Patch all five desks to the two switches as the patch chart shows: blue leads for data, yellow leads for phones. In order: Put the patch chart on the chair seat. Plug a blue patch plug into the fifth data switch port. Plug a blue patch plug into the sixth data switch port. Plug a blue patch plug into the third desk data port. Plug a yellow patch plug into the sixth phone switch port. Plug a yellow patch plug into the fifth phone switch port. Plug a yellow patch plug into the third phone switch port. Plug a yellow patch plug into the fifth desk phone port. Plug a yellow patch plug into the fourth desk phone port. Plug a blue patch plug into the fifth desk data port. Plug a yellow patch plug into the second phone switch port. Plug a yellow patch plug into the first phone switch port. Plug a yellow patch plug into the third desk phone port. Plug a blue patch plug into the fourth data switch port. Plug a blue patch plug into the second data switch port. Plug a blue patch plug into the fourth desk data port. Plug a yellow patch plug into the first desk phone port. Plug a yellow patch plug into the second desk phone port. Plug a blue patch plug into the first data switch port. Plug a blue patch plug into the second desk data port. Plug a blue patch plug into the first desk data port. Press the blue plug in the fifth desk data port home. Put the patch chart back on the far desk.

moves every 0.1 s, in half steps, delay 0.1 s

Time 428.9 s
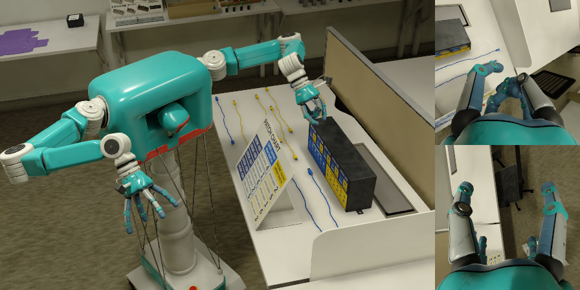C536 R444714462541577451451564559126t500427623i572500623m500572623r428500623e351687493 L574714572542577451550436442000t500485599i518500623m500515577r482500623e559687669

B540522502
B536523499
B532523497
B529523495
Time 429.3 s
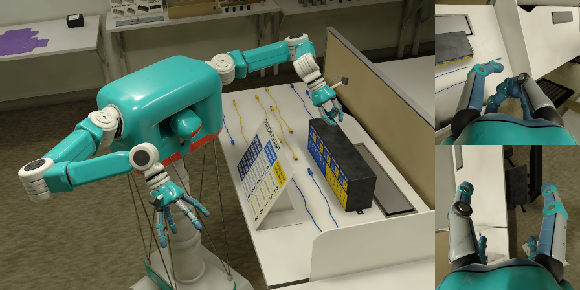C536 R465714451545577454447564555126t500427623i572500623m500572623r428500623e370687475 L587714570545577454554436445000t500485599i518500623m500515577r482500623e566687666

B525524492
B520524489
L496496501 B516524487
B513525485
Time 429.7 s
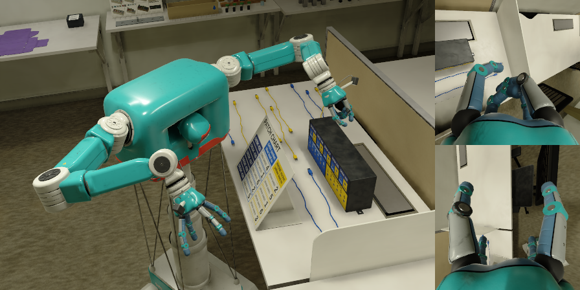C536 R479714445547577456444564553126t500427623i572500623m500572623r428500623e382687465 L595714569547577456556436448000t500485598i518500623m500515577r482500623e569687664

L498496501500502500500 B509525483
hold
R494496502
L495496504
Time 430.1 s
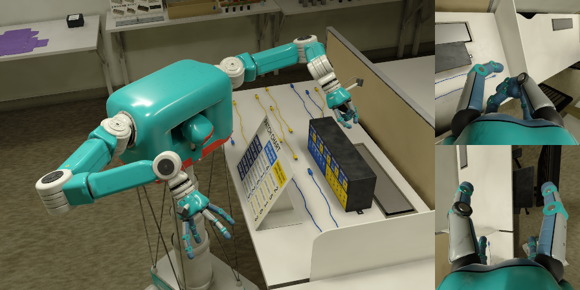C536 R479714443546577455445564554126t500427623i572500623m500572623r428500623e383687464 L597714564546577455555436446000t500485599i518500623m500515577r482500623e573687660

hold
hold
R502498499
hold
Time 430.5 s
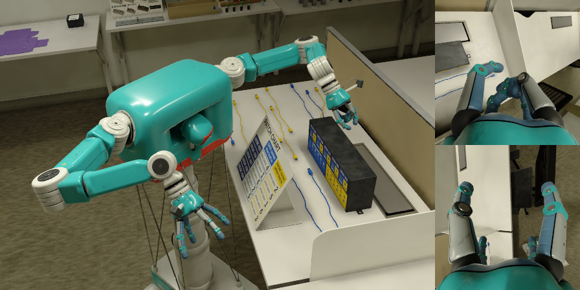C536 R477714443546577455446564554126t500427623i572500623m500572623r428500623e381687465 L597714564546577455554436446000t500486599i518500623m500515577r482500623e574687659

hold
L499496503
hold
R498498501 L498498501 B500500501
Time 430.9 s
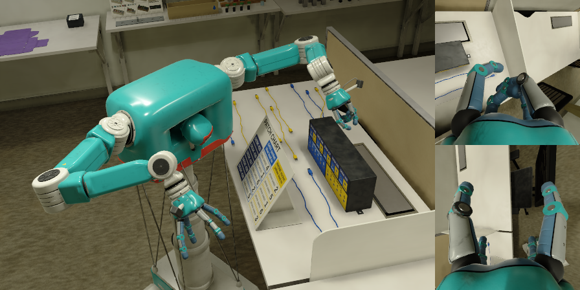C536 R477714443546577455446564554126t500427623i572500623m500572623r428500623e382687465 L597714564546577455554436446000t500485598i518500623m500515577r482500623e574687659

B500500505
B502500514
B503500524
R503498501 L501498502 B503501533
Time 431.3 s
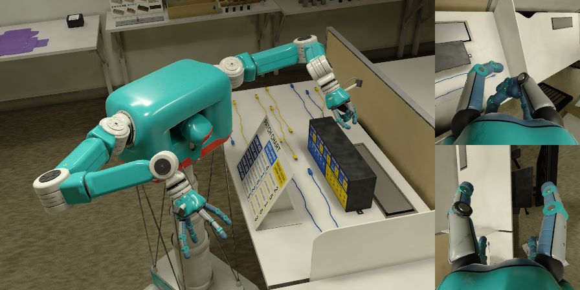C536 R481714444547577456444564552126t500427623i572500623m500572623r428500623e386687462 L597714568547577456556436447000t500485599i518500623m500515577r482500623e571687663

B503502541
B503503548
R501496502 L501496502 B503505555
B504506562
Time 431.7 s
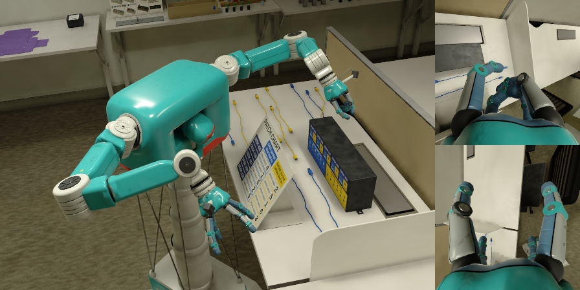C536 R498714447552577462439564546126t500427623i572500623m500572623r428500623e400687456 L599714584551577462561436454000t500485598i518500623m500515577r482500623e564687675

B505508566
R502498500 L500498502 B505510569
R502498500 B504512570
B504515571
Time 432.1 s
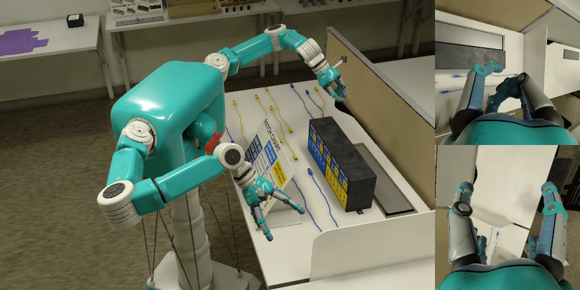C536 R529714460558577473430564532126t500427623i572500623m500572623r428500623e432687447 L599714615558577473570436468000t500485599i518500623m500515577r482500623e545687696

B504517572
B504520571
B503523569
B504526563
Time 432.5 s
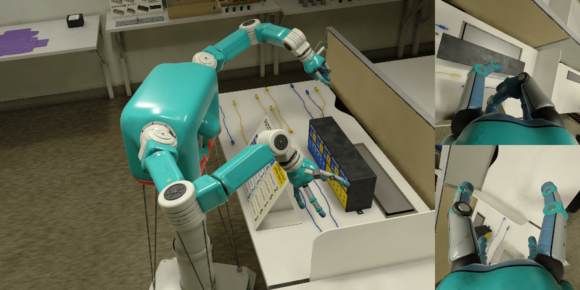C536 R561714481563577488425564514126t500427623i572500623m500572623r428500623e470687445 L591714648563577488575436486000t500485599i518500623m500515577r482500623e518687714

B503529555
B502531550
B501533544
R497496501 B501536537
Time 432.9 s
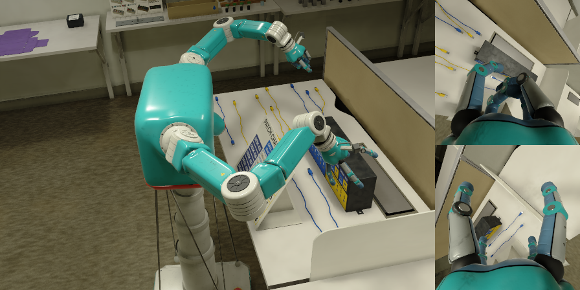C536 R586714508564577503423564496126t500427623i572500623m500572623r428500623e506687452 L577714677564577503577436503000t500485598i518500623m500515577r482500623e491687725

B500538529
L503498499 B499540521
R498496496 B498541517
B498542516
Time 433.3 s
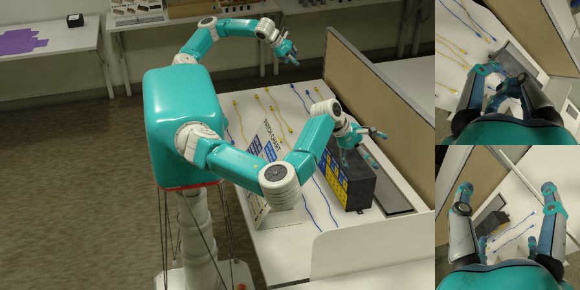C536 R598714525563577511424564486126t500427623i572500623m500572623r428500623e525687459 L567715692563577511576436513000t500485599i518500623m500515577r482500623e476687728

B498543513
hold
R498498499
hold
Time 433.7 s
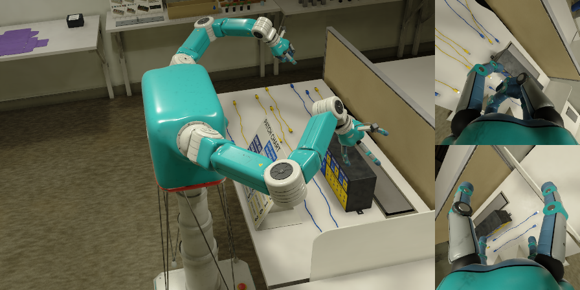C536 R599714528563577513425564485126t500427623i572500623m500572623r428500623e528687460 L565714694563577513575436515000t500485598i518500623m500515577r482500623e473687728

hold
hold
hold
hold
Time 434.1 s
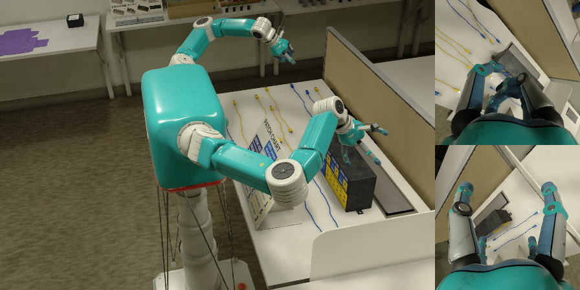C536 R599714529563577513425564484126t500427623i572500623m500572623r428500623e529687461 L564715695563577513575436516000t500485599i518500623m500515577r482500623e471687728

hold
hold
R498498499
R498496499 B500500500 E496500
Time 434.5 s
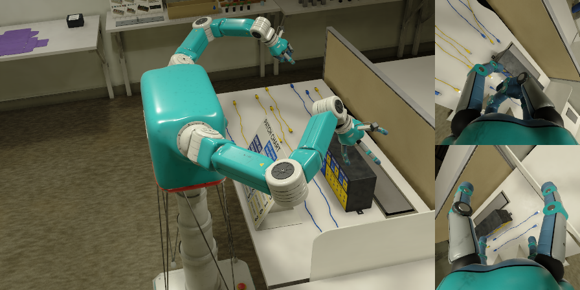C536 R599714529563577514425564484126t500427623i572500623m500572623r428500623e529687461 L563714695563577513575436516000t500485599i518500623m500515577r482500623e471687728

E476499
R496496502 E447499
R498496496 L499496497 E423498
R498498496 L503498495 E417498
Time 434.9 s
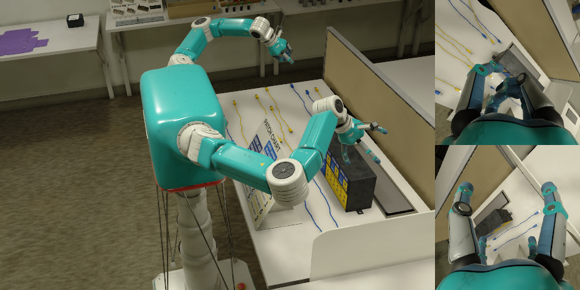C536 R599714530563577514425564484126t500427623i572500623m500572623r428500623e530687461 L562714696563577514575436516000t500485598i518500623m500515577r482500623e470687728

R497496496 E433498
hold
R496496499
hold
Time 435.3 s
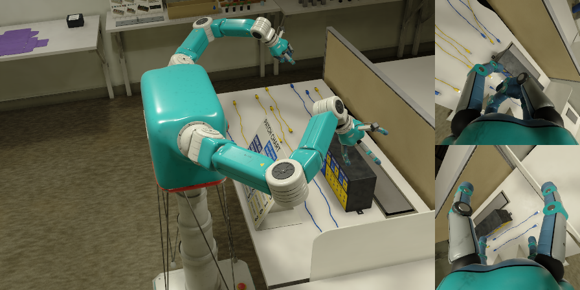C536 R599714529563577514425564484126t500427623i572500623m500572623r428500623e529687461 L564715695563577514575436516000t500485599i518500623m500515577r482500623e471687728

R498498502 L498496502
R500498502
R500496502 L496498501
L496496501
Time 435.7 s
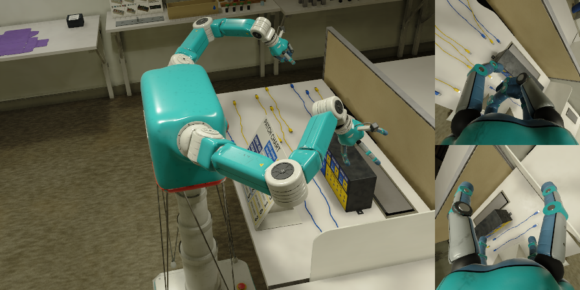C536 R599714529563577514425564484126t500427623i572500623m500572623r428500623e529687461 L564714695563577513575436516000t500485598i518500623m500515577r482500623e471687728

R491500512500498502500t500508500i492500500m500492500r508500500 L496496501
R481510531498492508500t500512500i488500500m500488500r512500500
R466522554499486514500t500511500i489500500m500489500r511500500
R452534574498482520500t500508499i490500499m500490499r510500499
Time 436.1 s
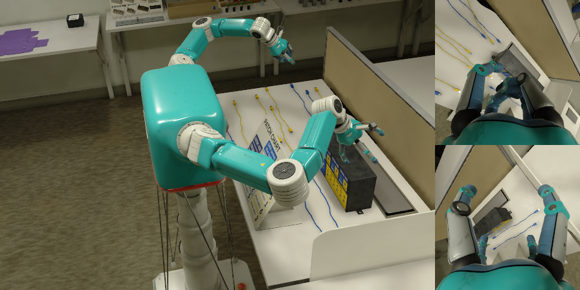C536 R597715532560578515424562482117t500435624i565500624m500565624r435500624e530687462 L563714695563577514575436516000t500485599i518500623m500515577r482500623e471687728

R443540586495478523500t500506500i490500500m500490500r510500500
R442538590493476523500t500505500i489500500m500489500r511500500
R441538594493478523500t500506500i495500500m500495500r505500500
R439538595493478525500t500507500i496500500m500496500r504500500
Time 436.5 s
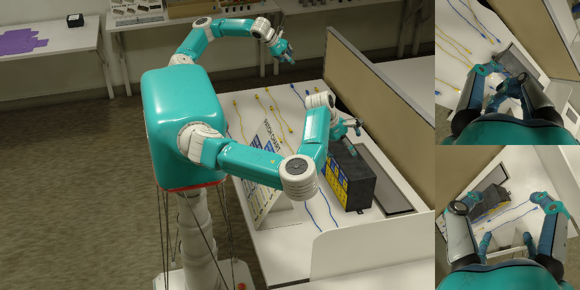C536 R586724550544587520419549468095t500444623i552500623m500552623r448500623e539691472 L563715695563577514575436516000t500485599i518500623m500515577r482500623e471687728

R437538595491476525500i500500499m500500499r500500499
R437540593491476523500t500503500i487500499m500487499r513500499e539516584
R438540591491476523500t500499500i497500500m500497500r503500500e534512591
R437540593489476522500t500500499i498500500m500498500r502500500e530518600
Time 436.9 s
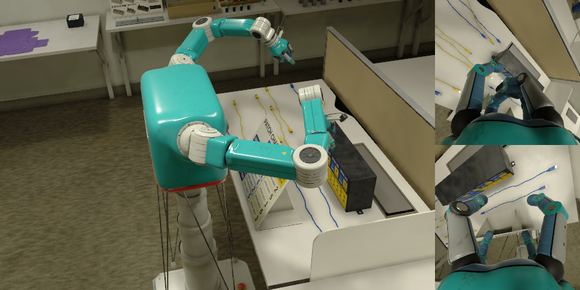C536 R572734571524595520419531451083t500451623i547500623m500547623r453500623e549696489 L563715695563577513575436516000t500485598i518500623m500515577r482500623e471687728

R439538595487476522500t500503500i503500500m500503500r497500500
R441538596488476520500t500503500
R443536592486476519500i502500500m500502500r498500500
R442536592486476519500
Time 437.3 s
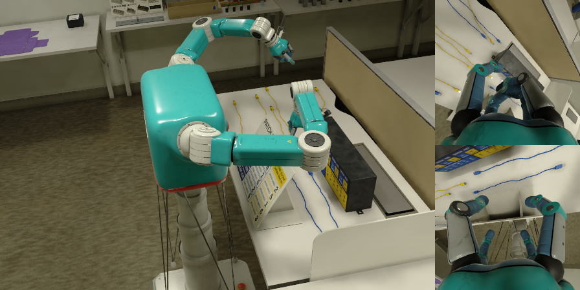C536 R559743591505599513426513434080t500452623i546500623m500546623r454500623e554700512 L563715695563577513575436516000t500485599i518500623m500515577r482500623e471687728

R445532586486478517500
R451530575487480514500
R463524558492484510500
R473514539494490507500
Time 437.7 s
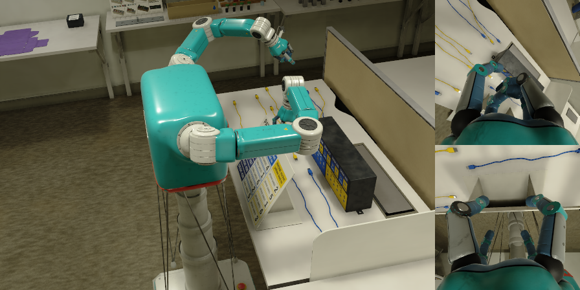C536 R547751610490600502437495422080t500453623i547500623m500547623r453500623e552703536 L563715695563577513575436516000t500485598i518500623m500515577r482500623e471687728

R483506523497494505500
hold
hold
R498496498500500498500
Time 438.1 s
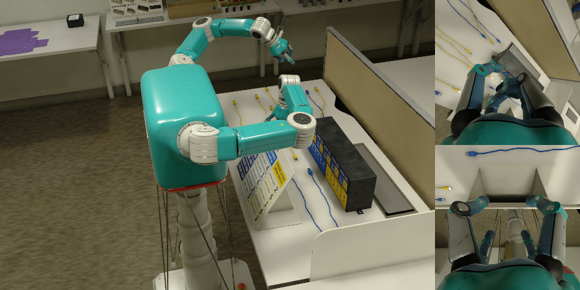C536 R543754615486599498442490419080t500453623i547500623m500547623r453500623e550704544 L563715695563577513575436516000t500485599i518500623m500515577r482500623e471687728

hold
hold
R495514497
R489536494
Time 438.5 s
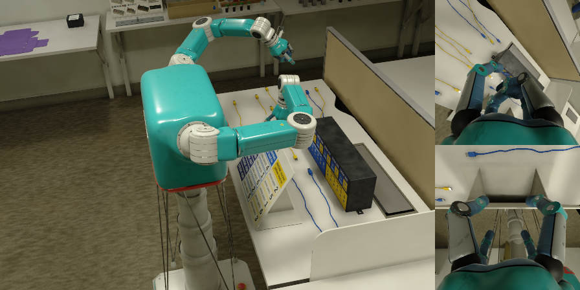C536 R543754615487599498442490419080t500453623i547500623m500547623r453500623e550704544 L563715695563577513575436516000t500485599i518500623m500515576r482500623e471687728

R487550493
R487554495
R491546496
R494530499
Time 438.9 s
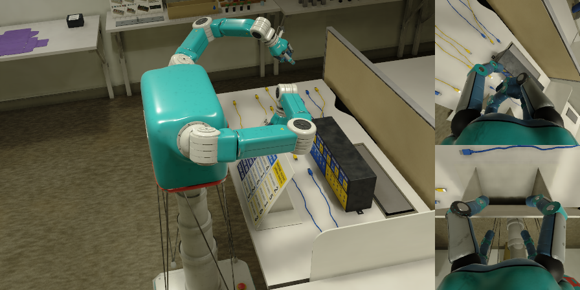C536 R541764614487599498442490419080t500453623i547500623m500547623r453500623e549710543 L563715695563577513575436516000t500485598i518500623m500515577r482500623e471687728

R496514499
hold
hold
hold
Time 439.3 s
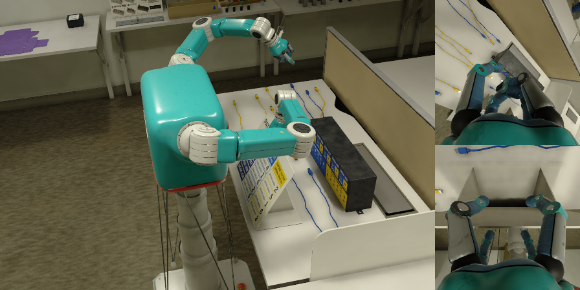C536 R540769614487599498442490419080t500453623i547500623m500547623r453500623e549712543 L563715695563577513575436516000t500485599i518500623m500515576r482500623e471687728

Rt500505500i495500500m500495500r505500500
hold
Rt500505500i495500500m500495500r505500500
Rt500505500i495500500m500495500r505500500
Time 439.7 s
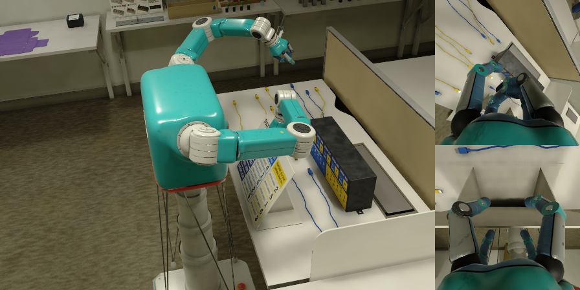C536 R540769614487599498442490419074t500456623i544500623m500544623r456500623e549712543 L563715695563577513575436516000t500485598i518500623m500515577r482500623e471687728

Rt500505500i495500500m500495500r505500500
Rt500505500i495500500m500495500r505500500
Rt500505500i495500500m500495500r505500500
Rt500505500i495500500m500495500r505500500
